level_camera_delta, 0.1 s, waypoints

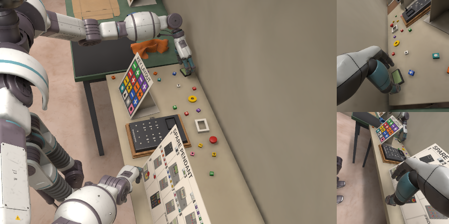R -135 1217 699, 2 100 6, 37 -6 93, 70, tips 21 13 153, 30 103 155, 6 104 155. L 108 1265 1486, 14 99 4, -47 3 88, 72, tips 21 -12 153, 30 -104 155, 6 -104 154. Base. Camera 2094, 1 74 67, 100 -1 0

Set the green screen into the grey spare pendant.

R499499500500500501500t500500500i500500500m500500500 L501501499501499499501t500501500i500500500m500500500 B500500500
